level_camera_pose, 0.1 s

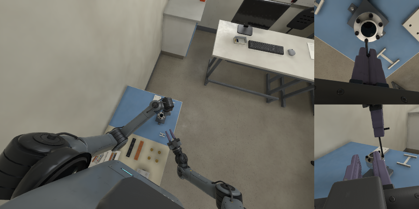R 88 832 68, -41 0 91, 91 0 41, 24. L 65 829 220, 0 100 0, -19 0 98, 4. Base. Camera 1013, 0 94 33, 100 0 0
R522708267459500591591500541024 L516707305500600500481500598004 B500500500

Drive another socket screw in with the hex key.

L516707305500600500527500596000
